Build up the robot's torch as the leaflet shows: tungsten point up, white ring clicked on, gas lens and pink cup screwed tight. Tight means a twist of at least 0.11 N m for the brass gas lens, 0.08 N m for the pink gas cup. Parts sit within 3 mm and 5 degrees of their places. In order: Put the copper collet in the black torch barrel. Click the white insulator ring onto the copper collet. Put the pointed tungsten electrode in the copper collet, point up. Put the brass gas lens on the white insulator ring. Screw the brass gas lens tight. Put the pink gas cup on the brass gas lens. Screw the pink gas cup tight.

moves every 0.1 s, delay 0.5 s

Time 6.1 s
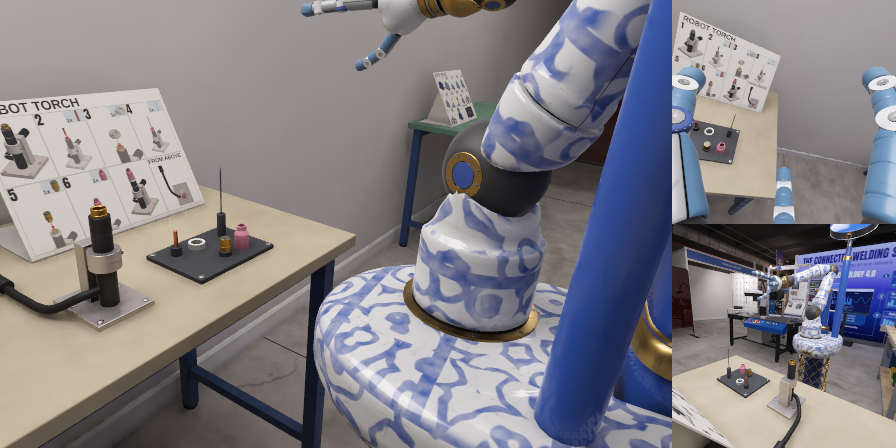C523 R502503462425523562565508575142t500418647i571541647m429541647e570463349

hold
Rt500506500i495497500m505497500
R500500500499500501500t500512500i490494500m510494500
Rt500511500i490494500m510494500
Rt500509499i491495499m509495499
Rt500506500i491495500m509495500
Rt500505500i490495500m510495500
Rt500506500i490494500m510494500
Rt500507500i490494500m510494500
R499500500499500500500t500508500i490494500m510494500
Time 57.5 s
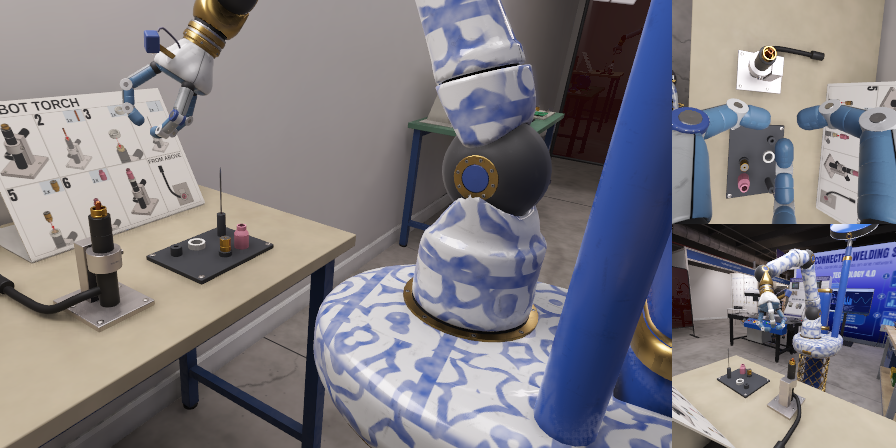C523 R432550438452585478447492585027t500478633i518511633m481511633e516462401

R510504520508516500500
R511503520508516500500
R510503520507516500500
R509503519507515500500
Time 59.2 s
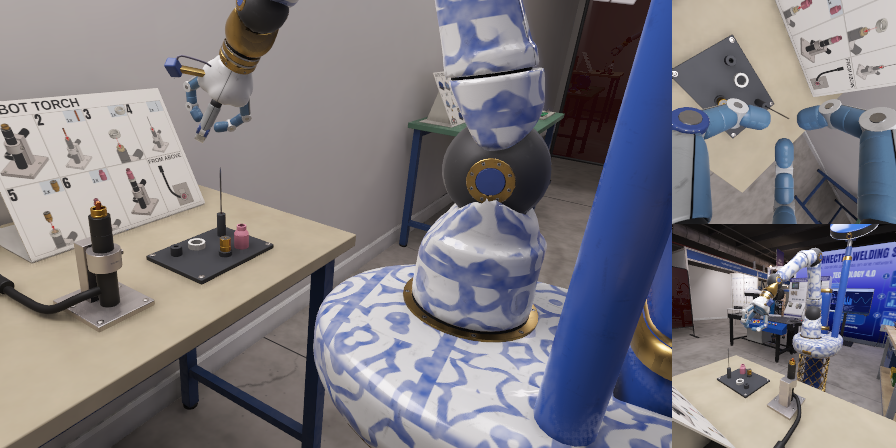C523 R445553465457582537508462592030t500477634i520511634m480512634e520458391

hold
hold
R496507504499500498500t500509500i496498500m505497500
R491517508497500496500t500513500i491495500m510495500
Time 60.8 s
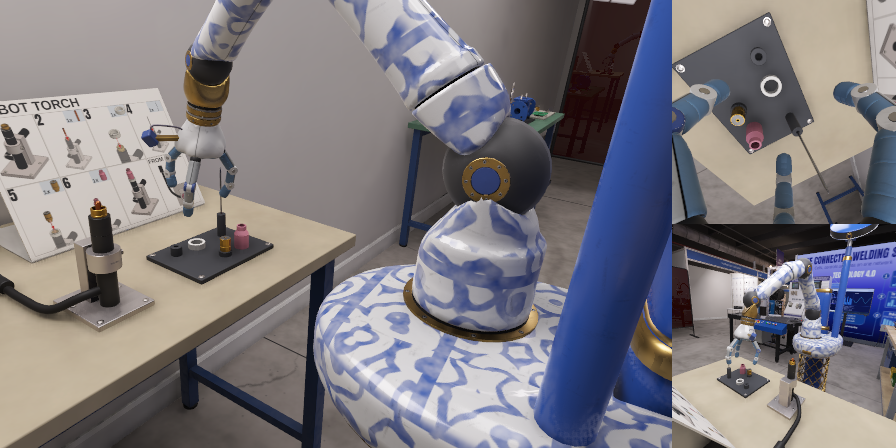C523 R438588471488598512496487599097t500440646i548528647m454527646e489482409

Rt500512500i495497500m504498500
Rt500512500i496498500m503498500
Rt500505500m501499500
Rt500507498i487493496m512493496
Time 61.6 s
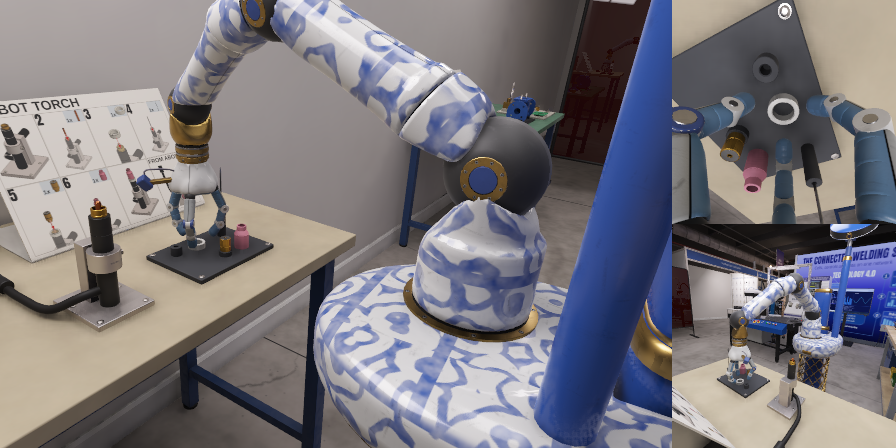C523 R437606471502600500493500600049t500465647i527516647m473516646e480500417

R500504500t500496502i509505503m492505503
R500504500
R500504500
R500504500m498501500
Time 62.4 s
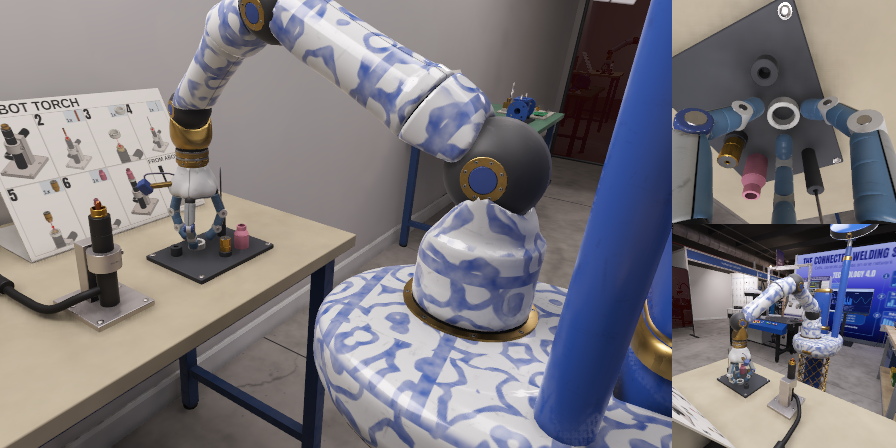C523 R437609471502600501493500600042t500470646i525514646m476514647e480501418

hold
Rt500505500i496498500m504498500
hold
Rt500505500i496498500m504498500
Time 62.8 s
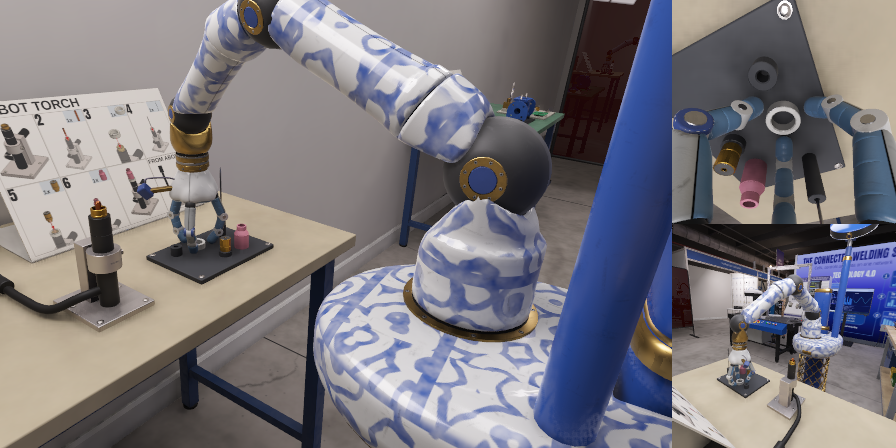C523 R438610471502600501493500600043t500470647i526515646m475515646e479502418

Rt500505500i496497500m504497500
Rt500505500i496497500m504497500
Rt500505500i496497500m504497500
Rt500501499i499499499m501499499
Rt500507497i491495496m509495496
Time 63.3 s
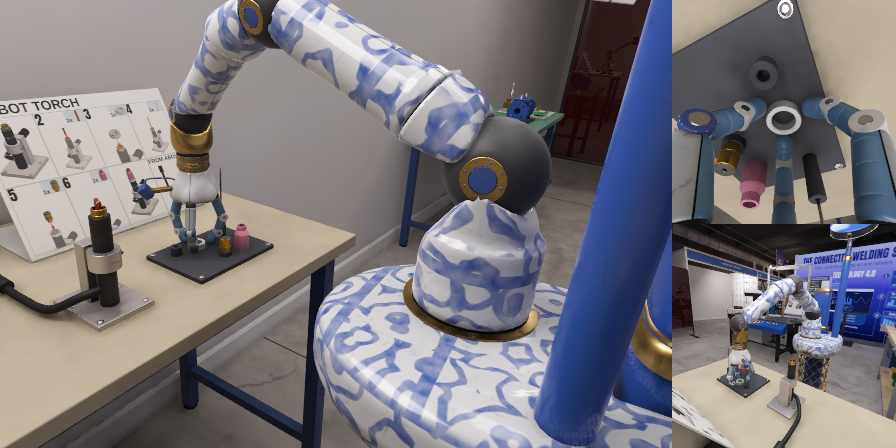C523 R438610471501600501493500600036t500474646i523513646m477513646e479502418

Rt500513494i484491491m516491491
Rt500516493i480488489m520489489
R500495499
R499488498t500515493i481489490
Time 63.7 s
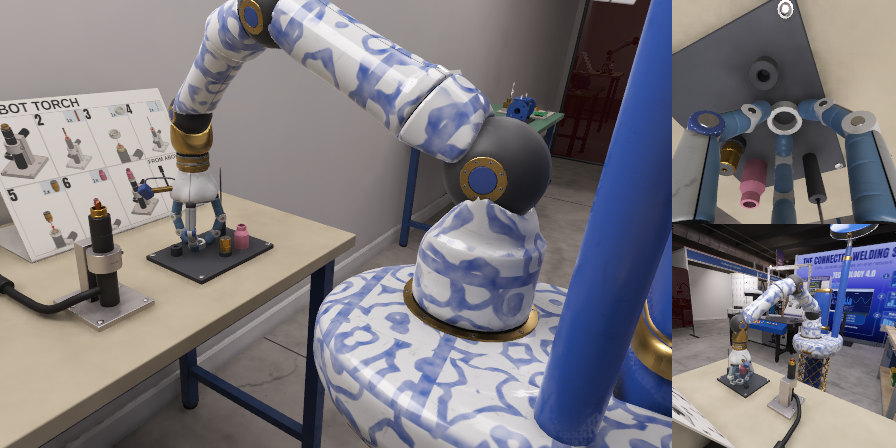C523 R438610471501600501493500600029t500478647i520512647m480511647e479502418

R497479492
R494469482
R491464472
R488462466
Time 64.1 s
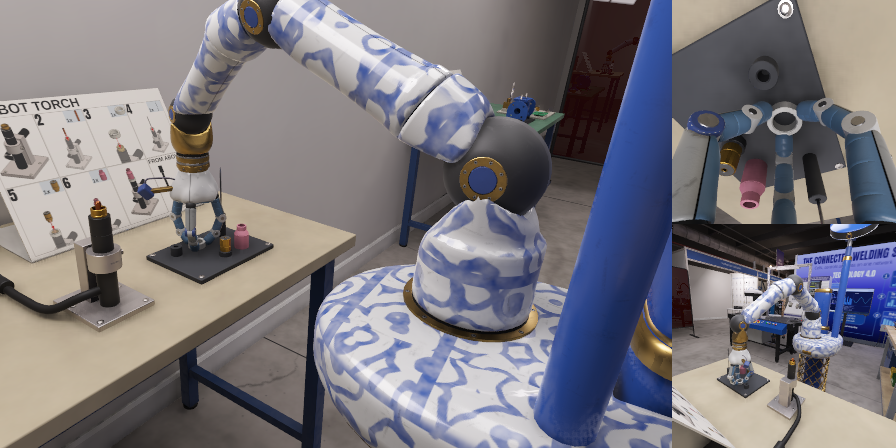C523 R438610471501600501493500600026t500479646i519510646m482511646e480501418

R487463463
R486465461
R486466460499501500500
R486467459
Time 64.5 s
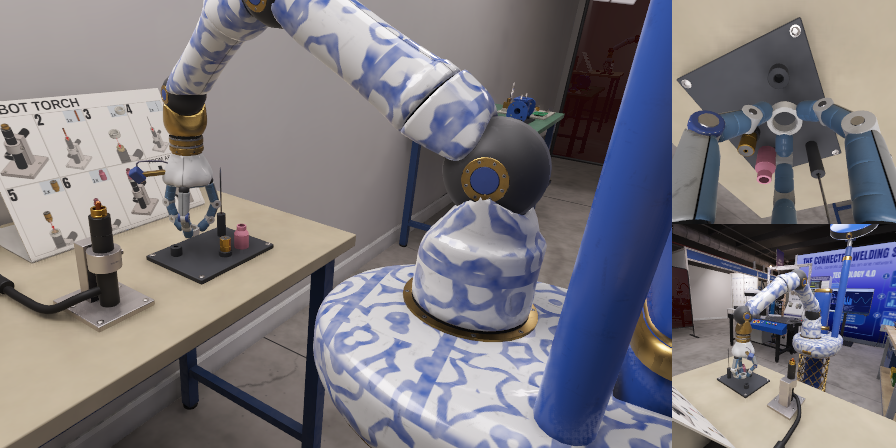C523 R435597464501600501493499600026t500480646i519510646m482511646e481492411

R485468458
R485469457
R485472458
R485476458i480490490m518488490
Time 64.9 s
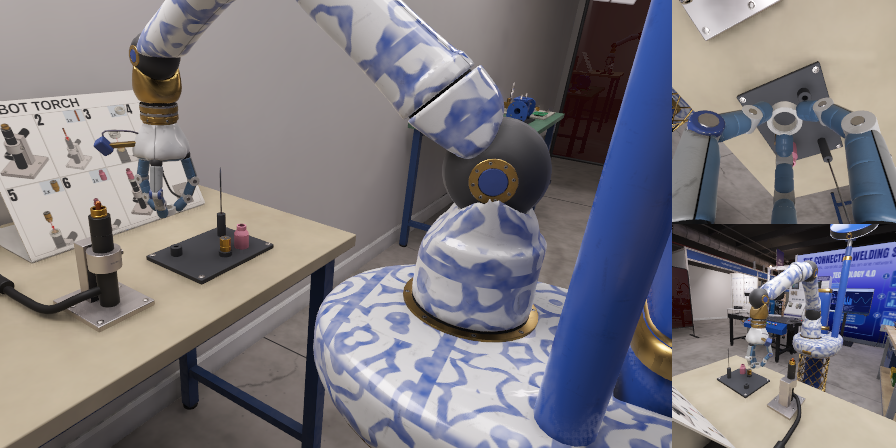C523 R428581447501600501494499600026t500480646i519510646m482511646e484482399

R488485465
R492496477
R495502488499500500500
R498502495
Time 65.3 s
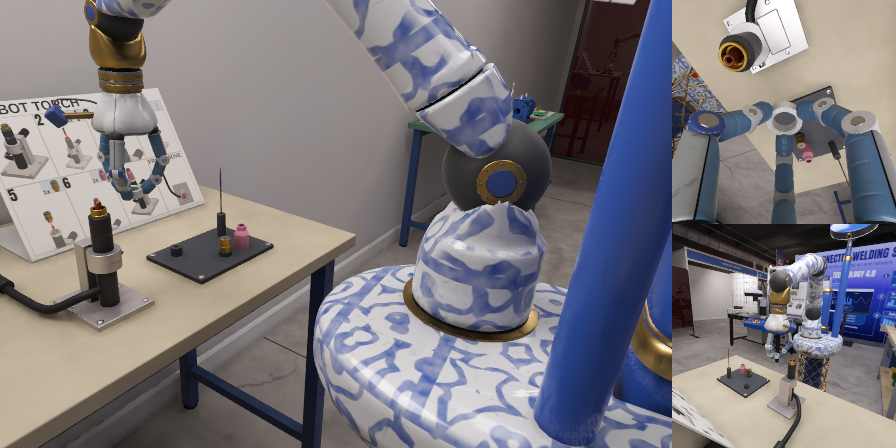C523 R421568428501600501494499600026t500480646i519510646m482511646e487476388

hold
hold
hold
R500501501
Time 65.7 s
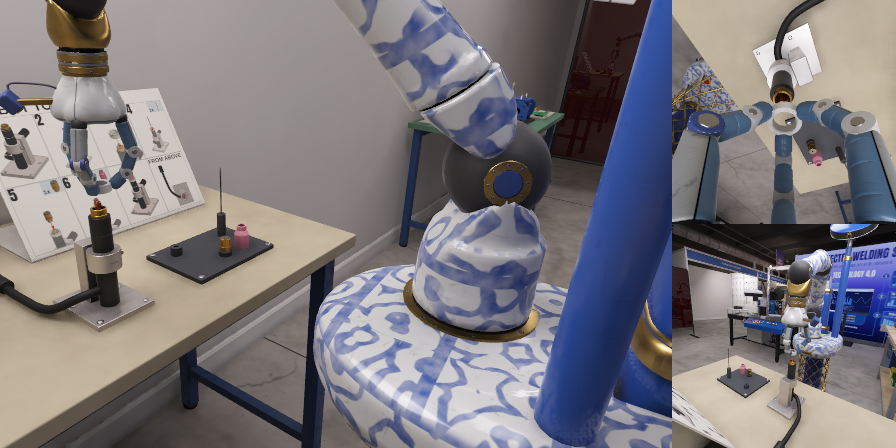C523 R417564417501600501495500600026t500479646i518511646m481510646e487476384

R500504501
R500505501
R500505501500501500500i482489490m519490490e497503497
R500505501
R500505500
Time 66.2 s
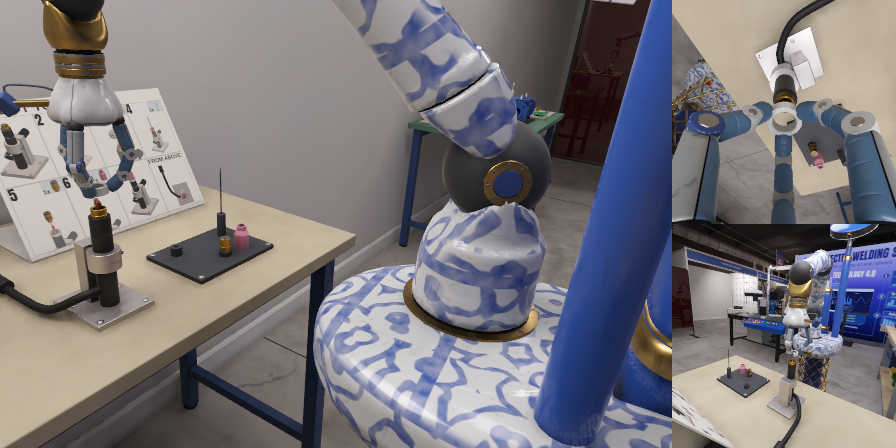C523 R417565417501600500495500600026t500479646i518511646m481510646e487476384

R500505500
R500505500
R500505500
R500505500
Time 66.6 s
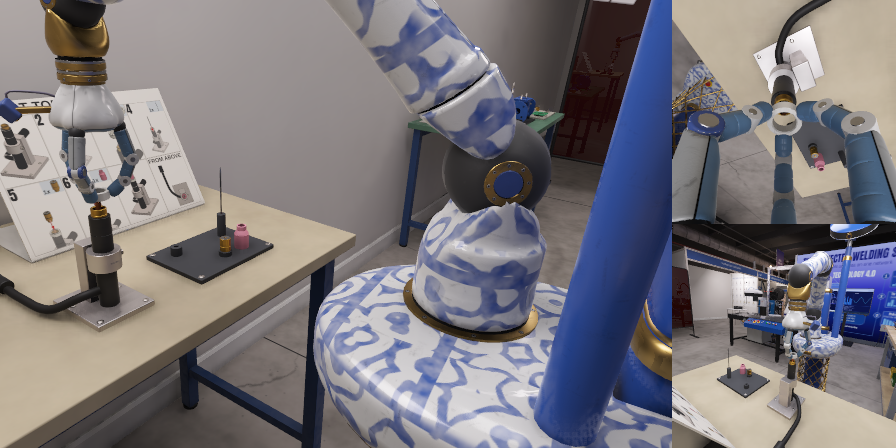C523 R417567417501600500495500600026t500479646i519511646m482511646e486477383

R500506500
R501506500
R501506500
R500506500
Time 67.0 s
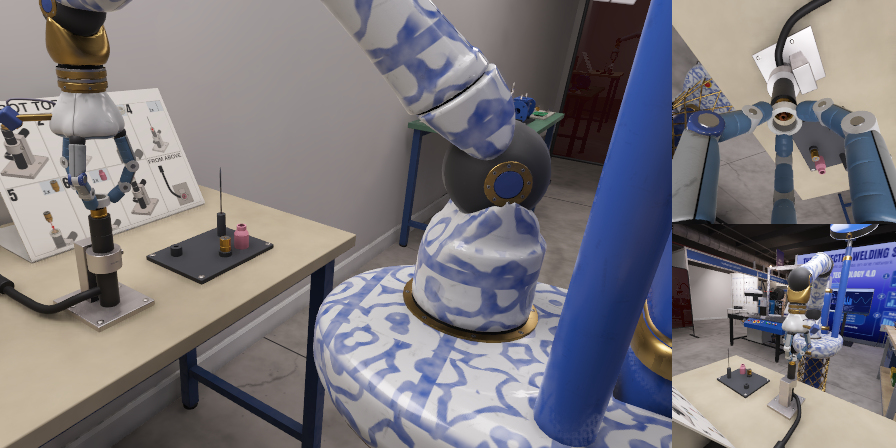C523 R417569417501600500495500600026t500479646i519511646m482511646e485478383

R500504500
R500504500
R500504501
R500505501
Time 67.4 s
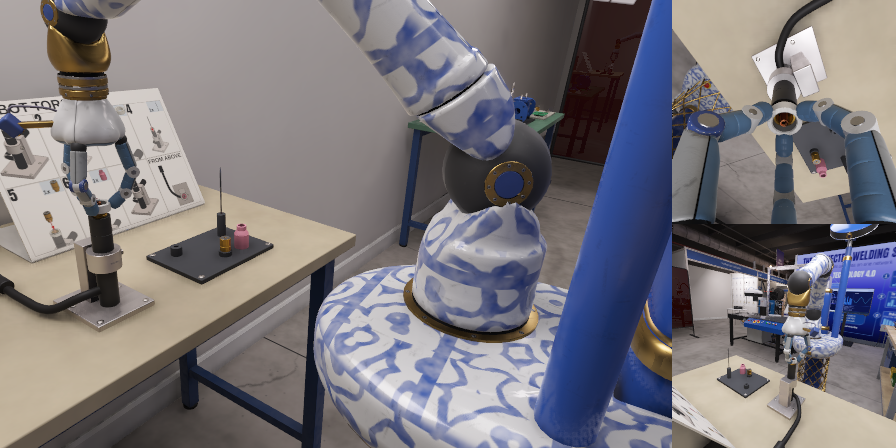C523 R417572417501600500495500600026t500480646i519511646m482511646e485478383

R500507500
R500507500
R500508500
hold
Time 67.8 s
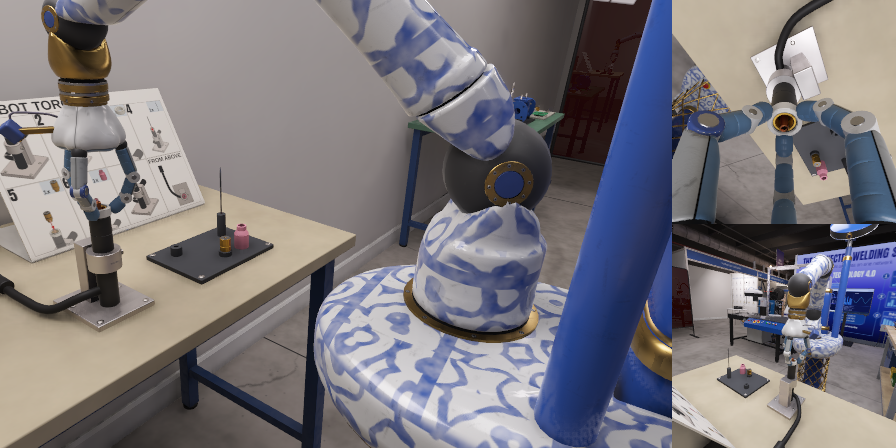C523 R417573417501600500495500600026t500480646i519510646m482511646e484479383

hold
R500503501
R500500501
R500499501
R500498501
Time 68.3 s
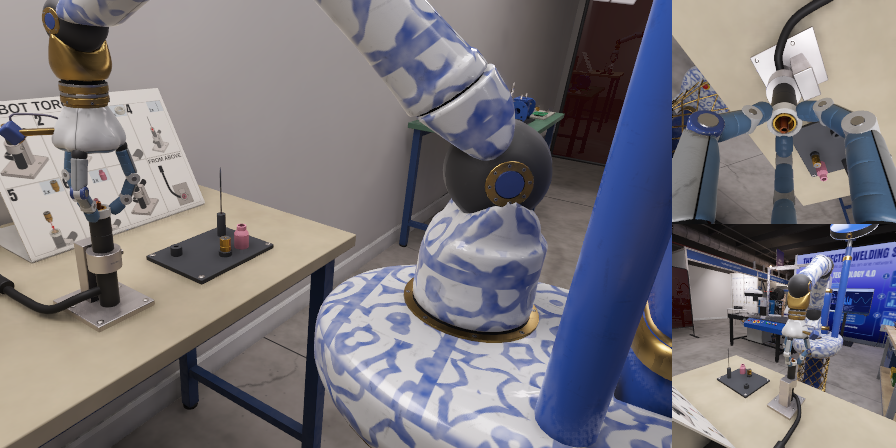C523 R417574417501600500495500600026t500480646i519510645m482511645e484479383

R500498501
hold
hold
Rt500508497i490495496m510494496
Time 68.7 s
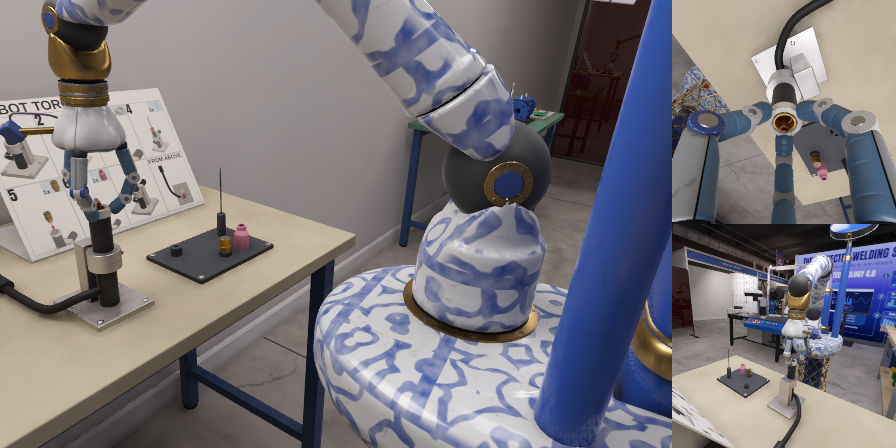C523 R417573417501600500495500600026t500479646i519510646m482511645e484479383

R500499500t500501500i499500500m501500500
Rt500499500i501500500m499500500
R500497500t500499500i501501500m499501500
R500490501t500498499i501501499m499501499
R501482502501500501500t500498499i502501499m498501499
R505481507504501506500t500494500i504503500m495503500
R508483514506502511500i504503501
R511486519508502514500i503502501
R512490523509503515500
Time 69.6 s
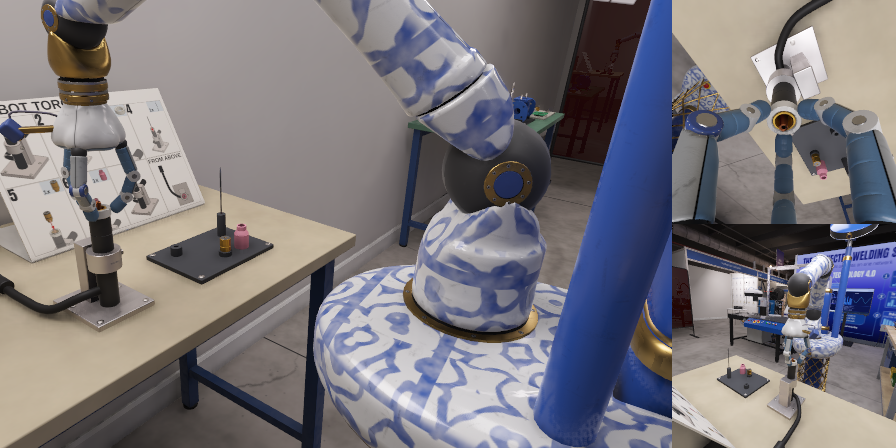C523 R417572417501600500495500600031t500477647i521511646m480512646e485478383

R512493524509503515500t500499500i501501500
R512494525509504516500m499501501
R513495528509504516500
R515496532508504515500
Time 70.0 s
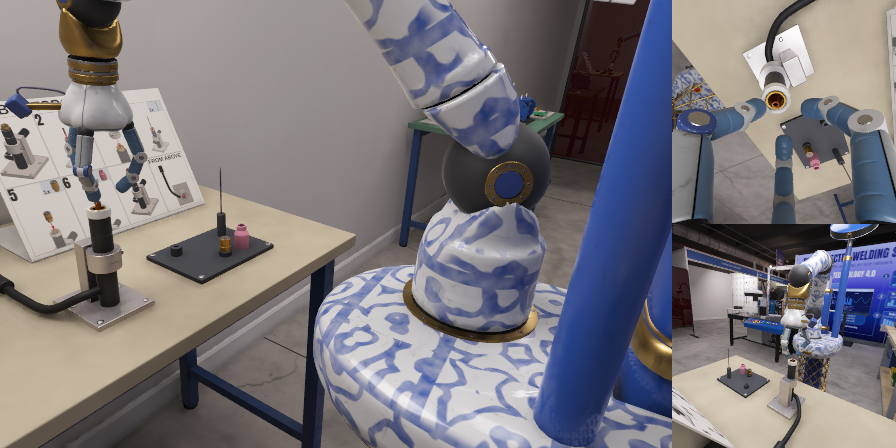C523 R419565420492600506497494600039t500472646i524514646m476514646e491472382

R517497540505506514500
R519497546503507511500
R521499549499507506500
R520500549495507501500
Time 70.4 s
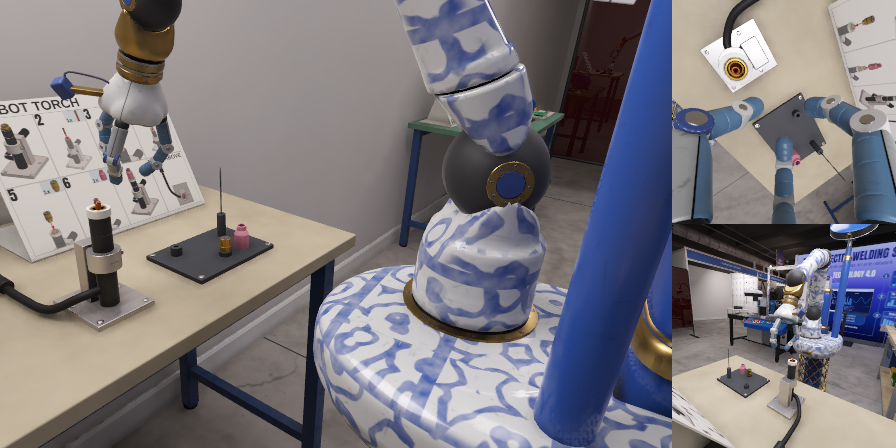C523 R423561432470593520505481598042t500470646i525515646m475515646e504464382

R517502546492506494500
R515504541490505489500
R512506536489505487500
R510507531489504486500
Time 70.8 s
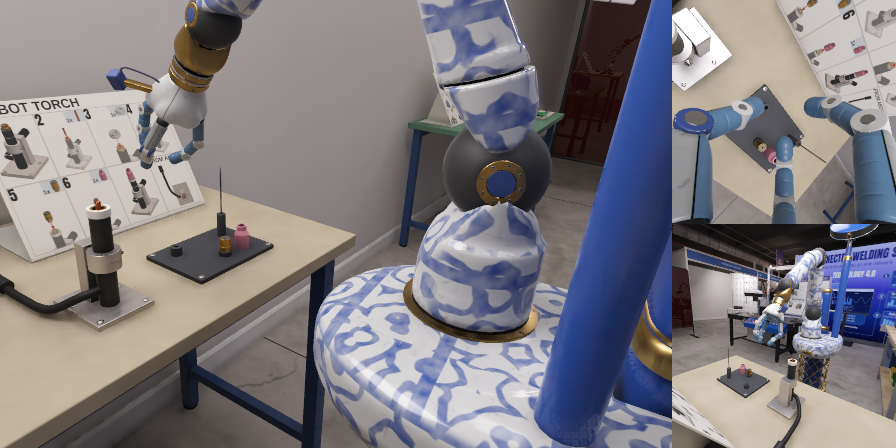C523 R432560452453583531520475595043t500470646i525515646m474515647e513461391

R509508527490504486500
R508510525490503486500
R507513523490503486500
R506516520491503486500
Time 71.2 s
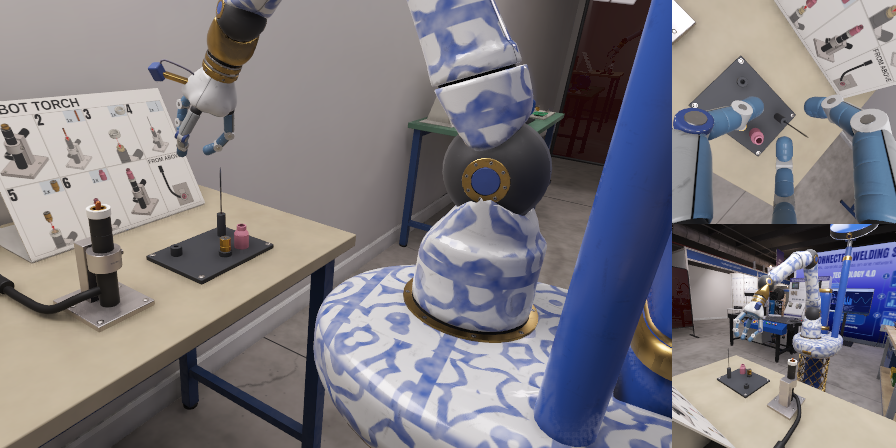C523 R440561471465591523526486595043t500470646i525515646m474515647e506467402

R503516512494502490500
R502513505496501493500
R501507501
hold
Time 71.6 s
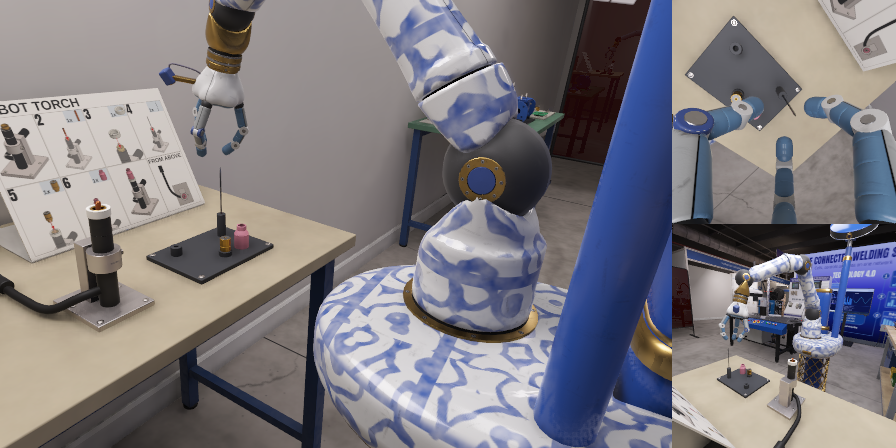C523 R445565482486599509529496596043t500470646i525515646m474515647e495480414

hold
hold
R500503500500501500500t500505500i496498500m505497500
R500508501
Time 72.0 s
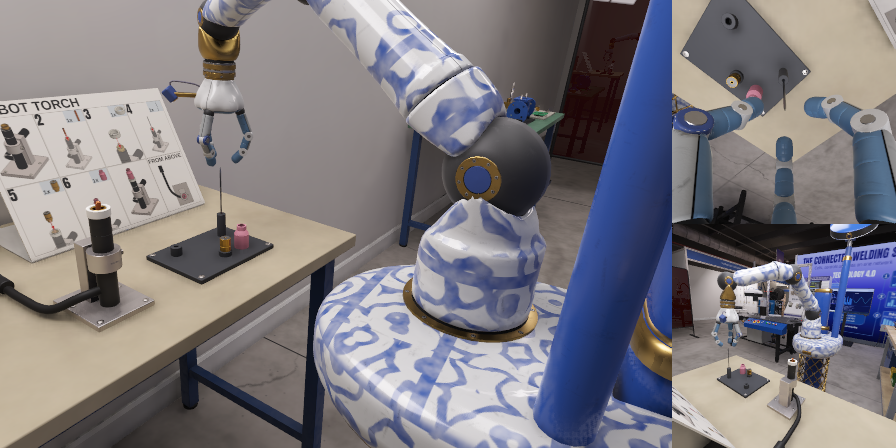C523 R446571486501600499532500595043t500470646i525515646m474515647e490490421

R499513501t500505500i496498500m505497499
R500516500t500504500i496497500m504497499
R500516500t500504499i495497498m506496498
R500515500t500513495i484490492m517490492
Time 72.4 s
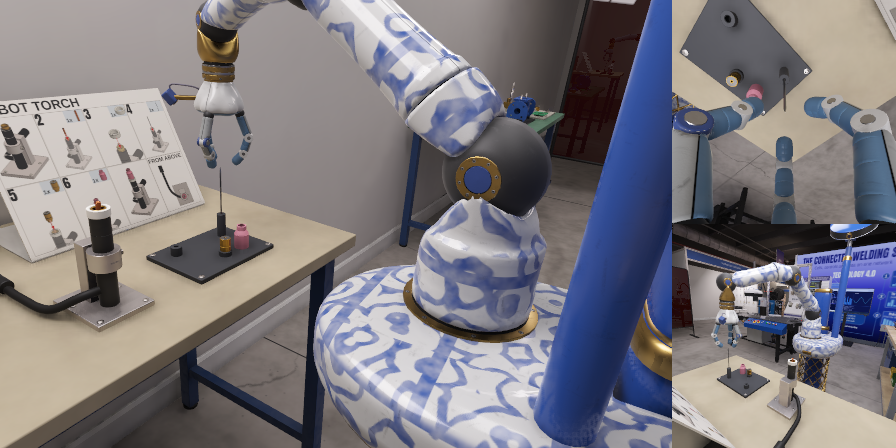C523 R446572487501600500532500595042t500471646i525515646m475515647e490490421

R500513500t500502499i497498499m502499499
R500510500t500508497i490494496m509495496
R500505500t500494503i508504504m491505504
hold
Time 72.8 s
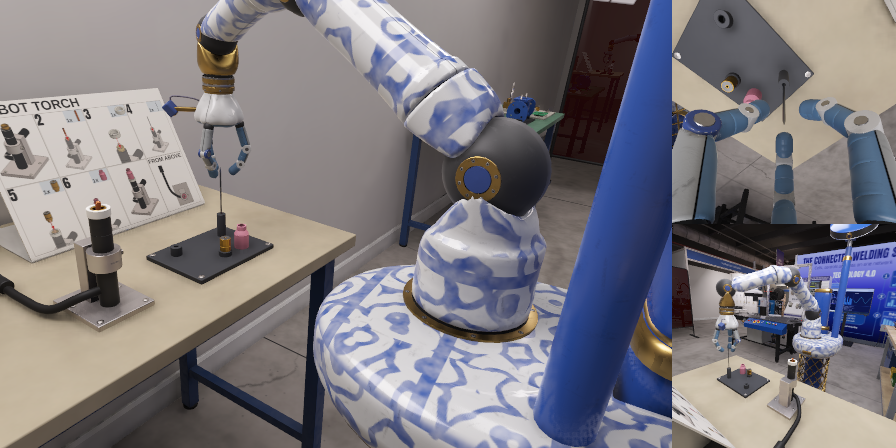C523 R446579487501600499532500595028t500478646i520511646m481511646e489492422

Ri508505504
hold
Rt500502500i499500501m501499501
Rt500505500i496498500m503498500
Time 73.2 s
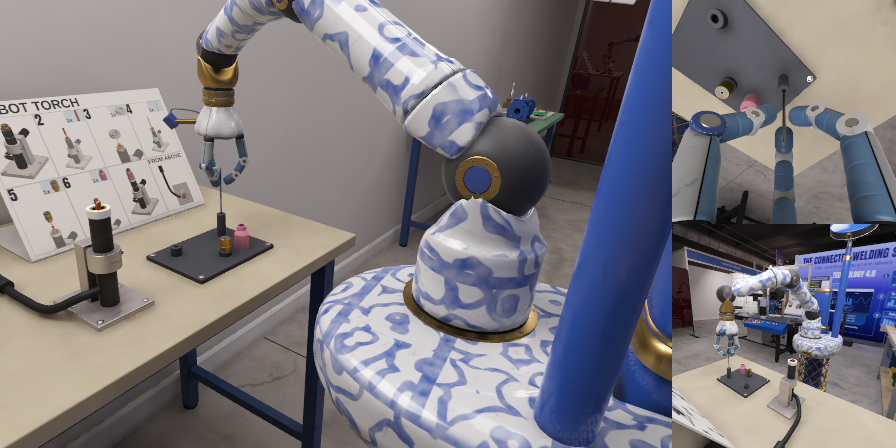C523 R446583487501600500532500595011t500485644i511506643m489506643e488494422

Rm504498500
Rt500505500i495497500m504498500
Rt500505500i496497500m504498500
Rt500505500i496497500m504498500
Rt500505500i495497500m504498500
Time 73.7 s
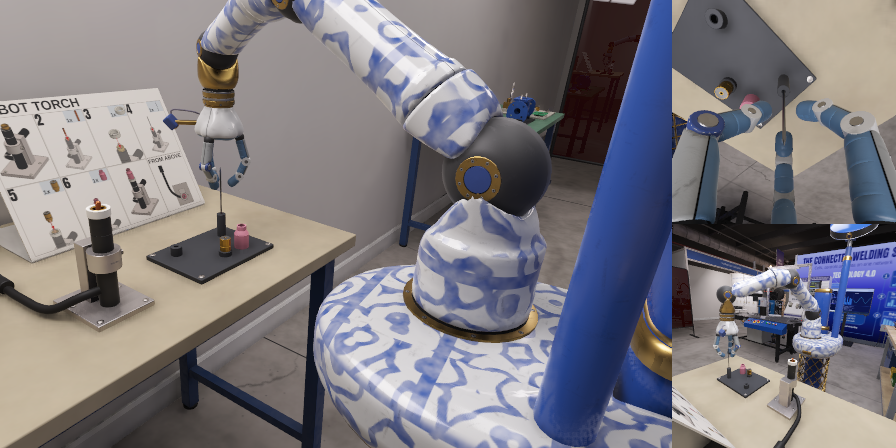C523 R446583487501600500532500595025t500480646i518511647m482510647e488494422

Rt500505500i495498500m504498500
Rt500505500i495498500m504498500
Rt500505500i495497500m504497500
R500499500t500504500i495497500m504497500
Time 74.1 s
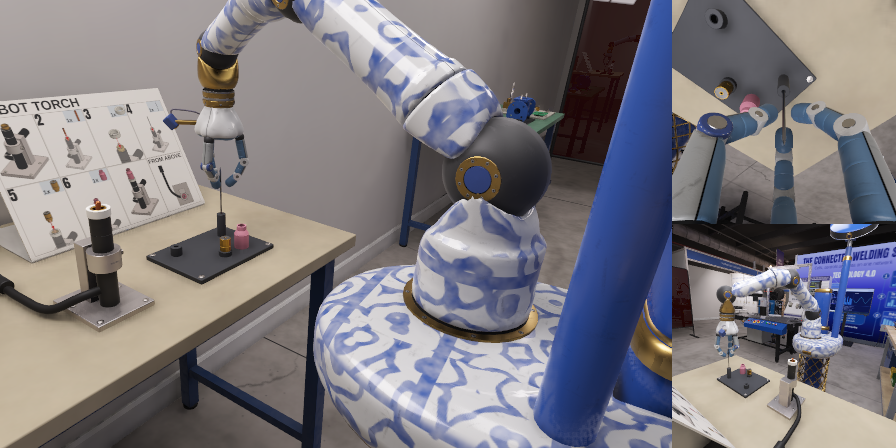C523 R446583487501600500532500595013t500487646i513507647m487508646e488494422

R500493500t500501499i498498498m502499499
R500487500t500504497i494496495m506497496
R500481500
R500476499i494497497
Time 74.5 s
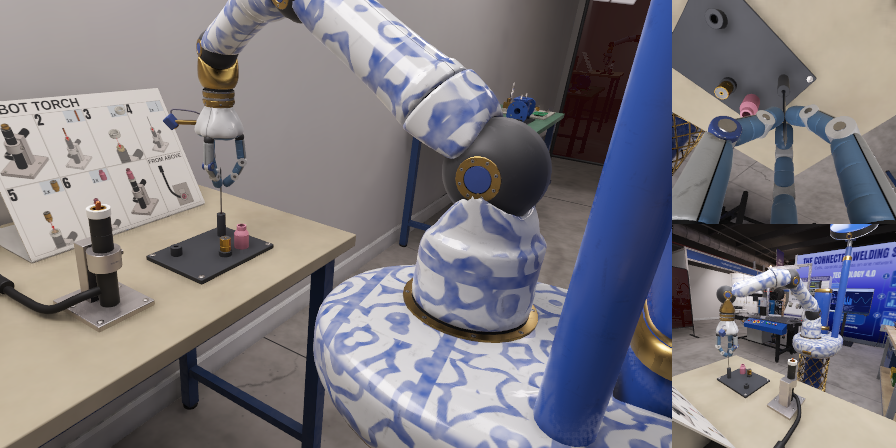C523 R446583487501600500532500595002t500493647i508505647m491505647e488494422

R499471496
R497466490i494498497
R492469478
R487475468
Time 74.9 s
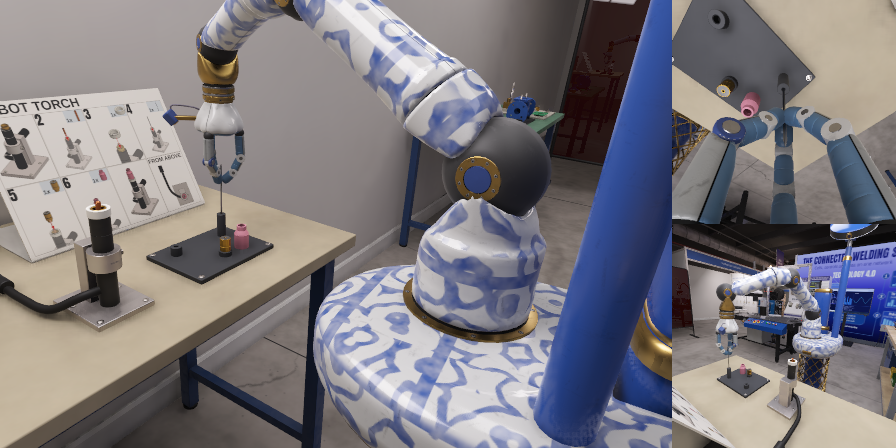C523 R446579487501600500532500595000t500494646i506503646m492504647e489492421

R485479463
R486481462
R485483461
R484484461
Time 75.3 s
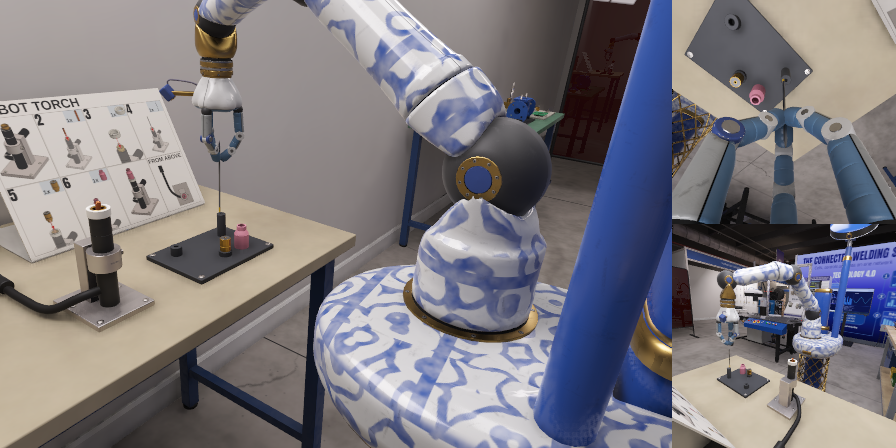C523 R445566484501600500532500595000t500494646i506504647m492505646e491486417

R485484461
R485485460
R484485460
R484486461
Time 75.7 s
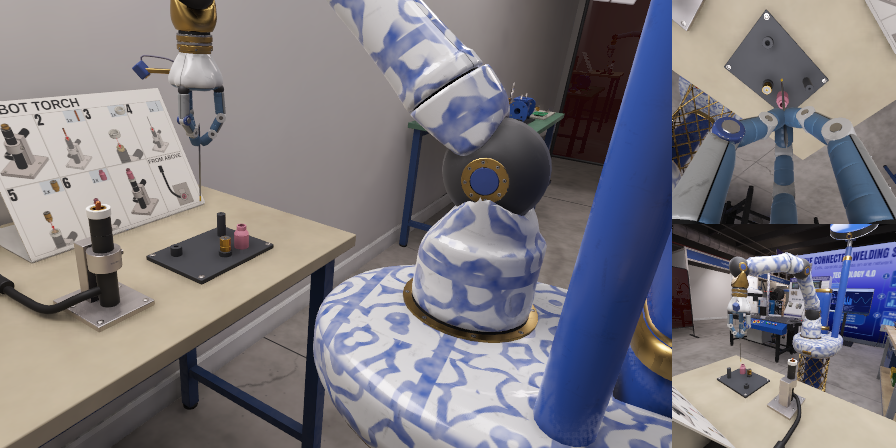C523 R438557467501600500532500595000t500494646i506504647m492505646e491478406

R485487460
R485486460
R484487461499501500500
R485488462
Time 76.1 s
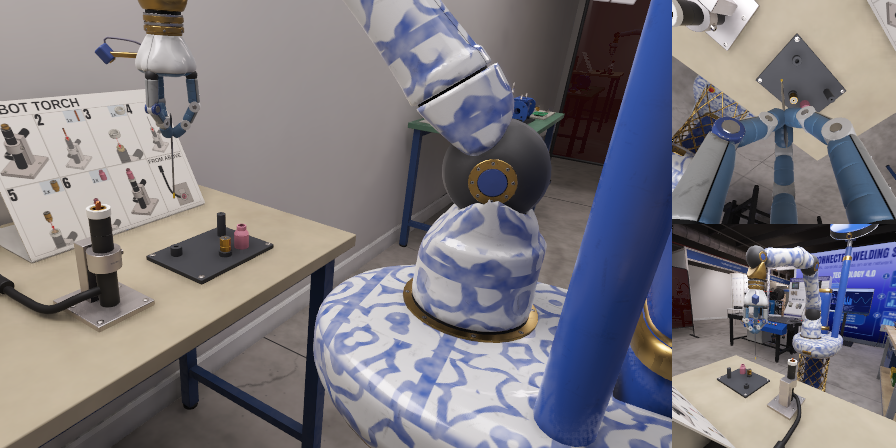C523 R431550450501600500532499595000t500494646i506504647m492505646e492474396

R487490467
R490492473
R493494482
R496496490
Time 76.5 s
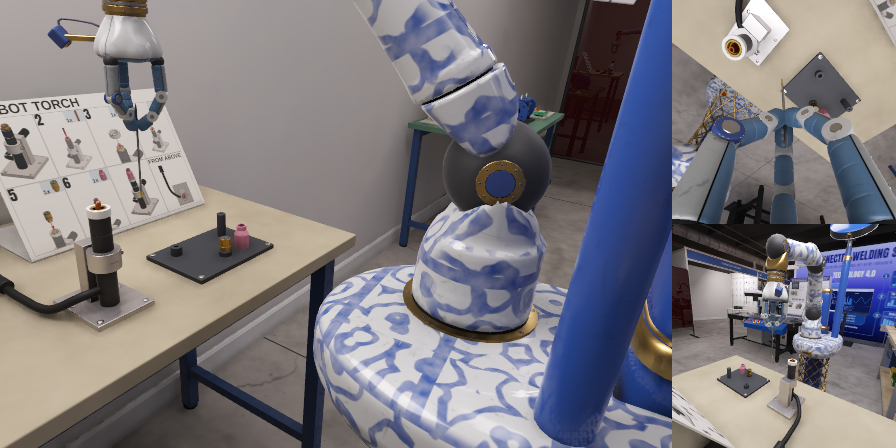C523 R424544432501600500533499594000t500494646i506504647m492505646e492472389

R498498495
hold
hold
hold
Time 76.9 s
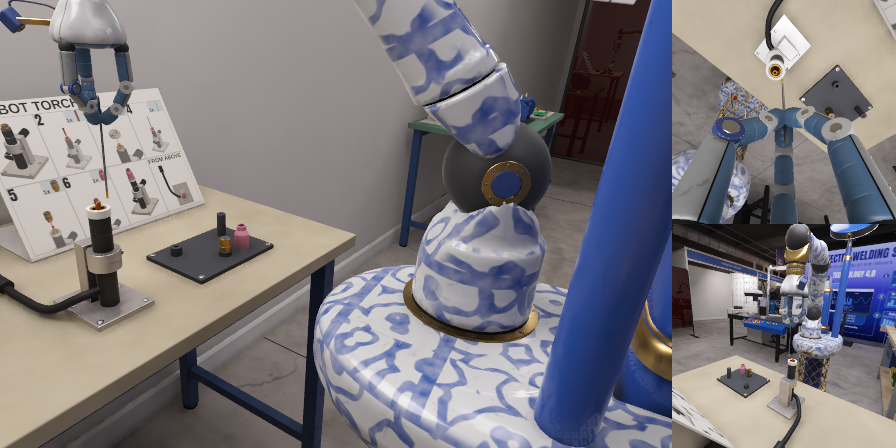C523 R418540418501600500533499594000t500494646i506504647m492505646e492472384

R500501501
R499502503
R499504503
R500505501
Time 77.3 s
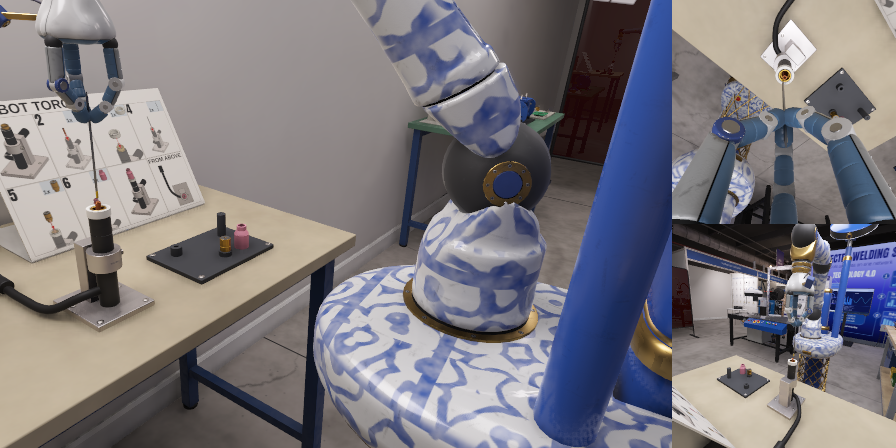C523 R417539416501600500533500594000t500494646i506504647m492505646e491472384

R500504500
R500504500
R500504500
R500504500
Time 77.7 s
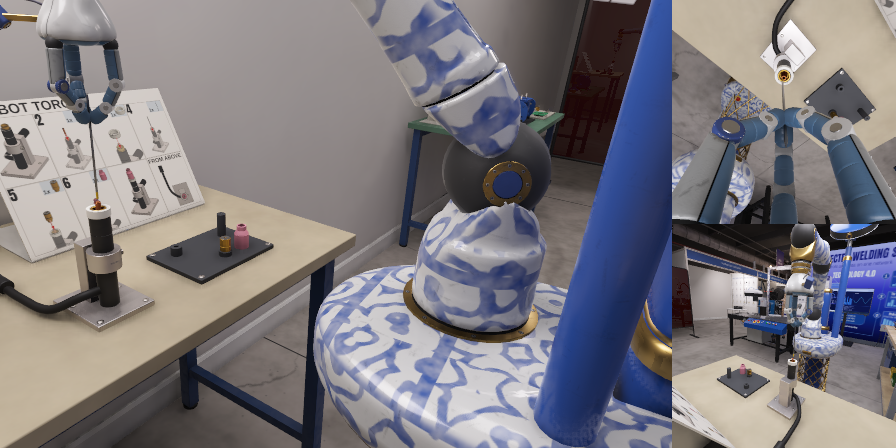C523 R417539417501600500533500594000t500494646i506504647m492505646e491473384

R500504500
R500504500
R501504500
hold
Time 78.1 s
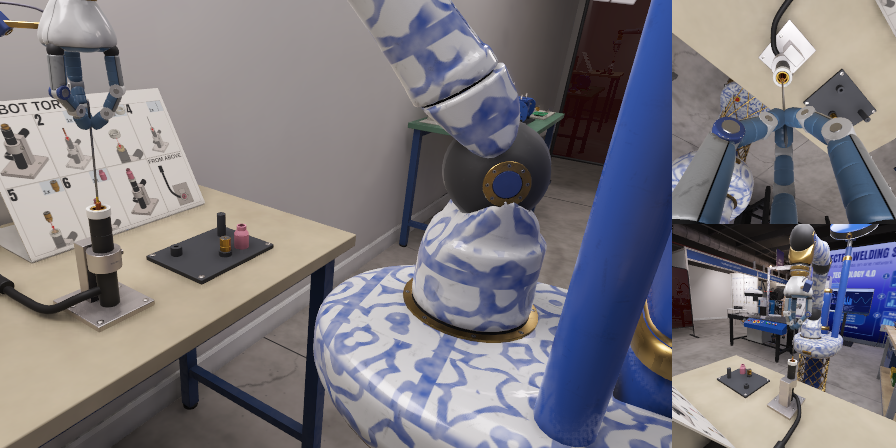C523 R417542417501600500533500594000t500494646i506504647m492505646e491473384

hold
R499504500500501500500
R499509499
R499514498
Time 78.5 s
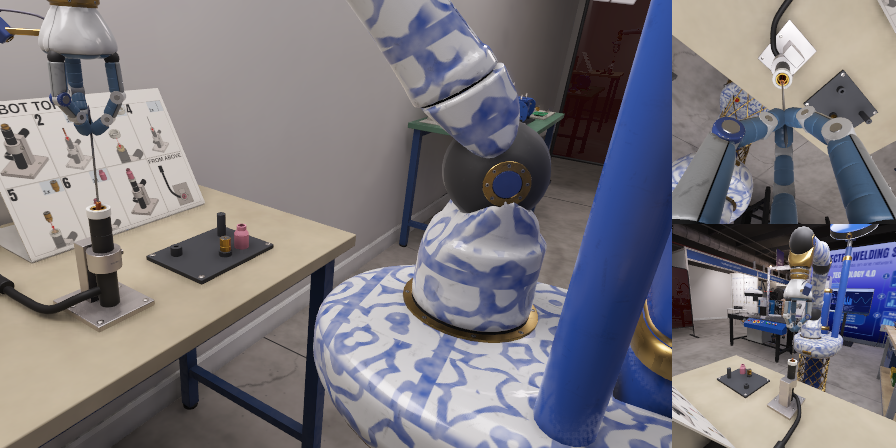C523 R417544417501600500533500594000t500494646i506504647m492505646e491473384

R500518498i495498497m506497496
R500521499
R500522500
R500521500
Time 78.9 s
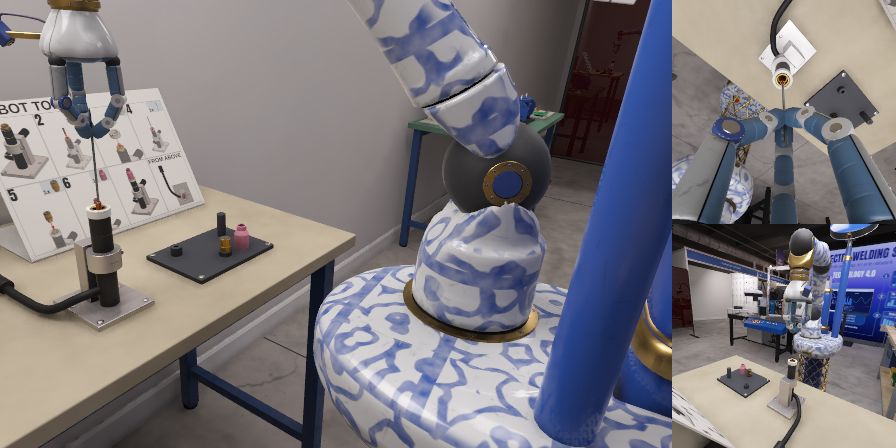C523 R417546417501600500534500594000t500494646i506504647m492505646e490473384

R500519500
R500517500
R500515500
R501513500
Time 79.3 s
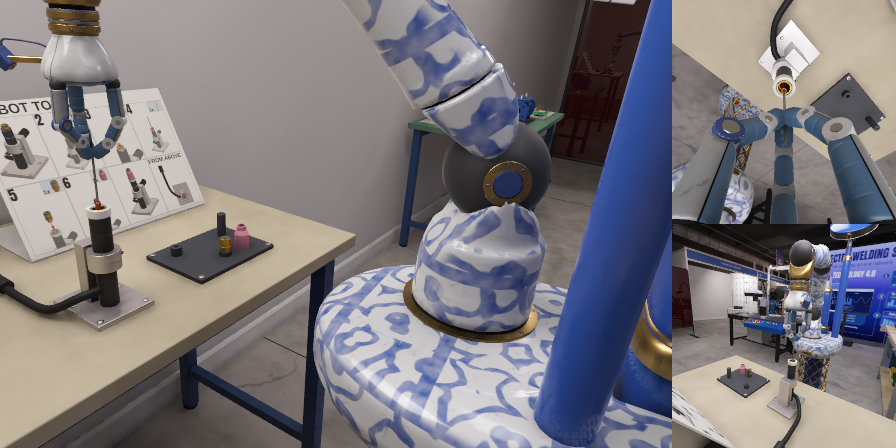C523 R417553417501600500534500594000t500494646i506504646m492505646e489474384

R500510500
R500506500
R500504500
hold
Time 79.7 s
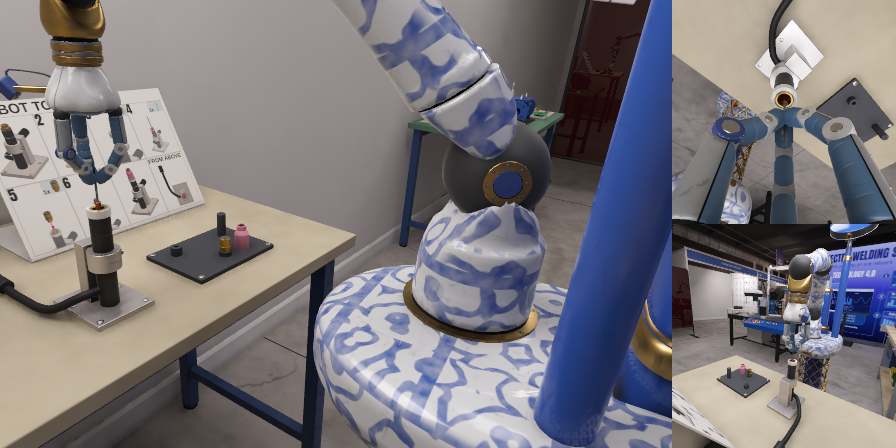C523 R417563417501600500534500594000t500494646i506504646m492505646e487476384

hold
Rt500502499i496499498m504498498
R500499500t500501500i499500500m501499500
Rt500499500i501500500m499500500
